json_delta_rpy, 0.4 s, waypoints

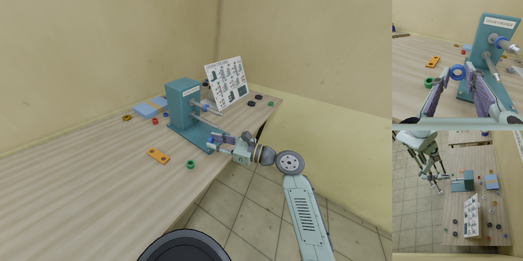R 584 -158 110, 69 70 -19, 72 -67 16, 32. Base. Head -12 40. Camera 239 -17 475, 75 -15 -64, -20 -98 0

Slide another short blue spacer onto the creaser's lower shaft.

{"arm": {"position": {"x": 47.2, "y": -87.0, "z": -14.4}, "rotation": {"roll": 14.5, "pitch": -1.0, "yaw": -10.5}, "grip": 0.19}, "base": {"forward": 0.0, "left": -0.2, "turn_left": 0.0}}
